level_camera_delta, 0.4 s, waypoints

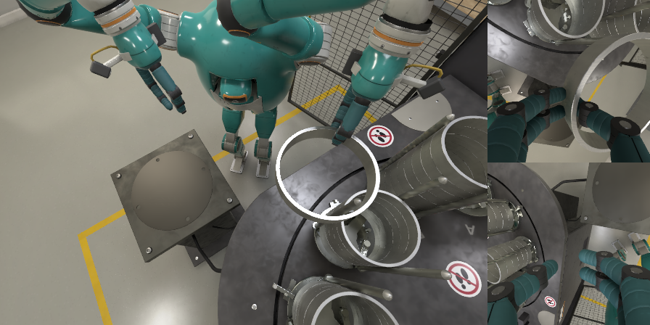R -162 365 291, 25 93 -28, -62 38 69, 24, tips 0 -21 145, 12 20 147, -12 20 147. L 146 356 200, -19 93 -33, -43 -38 -82, 2, tips 0 8 145, 12 -10 146, -12 -10 146. Camera 853, -6 92 39, 100 6 0

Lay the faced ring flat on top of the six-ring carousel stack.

R500500500500500500501t500500500i500500499m500500500 L541502477500449500498t500477486i500520491m500520491
